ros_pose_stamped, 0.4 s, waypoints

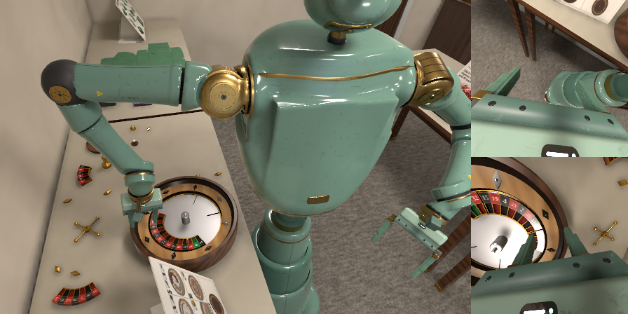R 17 -487 955, 1 -12 -99, 19 -97 12, 57. L 267 194 1026, 27 -58 -77, -90 -43 0, 110. Base. Camera 600 -306 1754, -72 13 -68, 15 99 3
right_pose: {position: {x: 0.0175, y: -0.4875, z: 0.9549}, orientation: {x: 0.994, y: 0.095, z: -0.003, w: 0.061}}
right_gripper: {position: 0.0570}
left_pose: {position: {x: 0.2670, y: 0.1941, z: 1.0257}, orientation: {x: 0.795, y: -0.503, z: 0.286, w: 0.184}}
left_gripper: {position: 0.1100}
base: {forward: 0.0000, left: 0.0000, turn_left: 0.000}

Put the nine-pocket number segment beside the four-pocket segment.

right_pose: {position: {x: 0.0680, y: -0.5256, z: 0.9615}, orientation: {x: 0.970, y: 0.243, z: -0.001, w: 0.031}}
left_pose: {position: {x: 0.2675, y: 0.1937, z: 1.0257}, orientation: {x: 0.795, y: -0.503, z: 0.286, w: 0.184}}
